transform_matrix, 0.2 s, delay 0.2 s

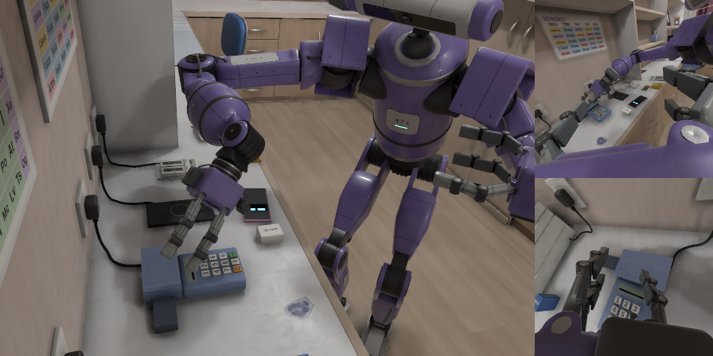R 730 -241 93, 77 -8 -63, -47 -74 -48, 66. L 500 148 314, -9 -99 -7, -100 9 3, 128. Camera 1193 167 640, -76 -38 -53, -49 87 7
right matrix: 0.431 -0.472 0.769 0.730 -0.670 -0.738 -0.078 -0.241 0.605 -0.482 -0.634 0.093; gripper: 0.066
left matrix: 0.024 -0.995 -0.092 0.500 -0.072 0.090 -0.993 0.148 0.997 0.030 -0.070 0.314; gripper: 0.128

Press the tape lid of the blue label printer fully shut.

right matrix: 0.432 -0.472 0.769 0.730 -0.670 -0.739 -0.077 -0.241 0.604 -0.482 -0.635 0.088
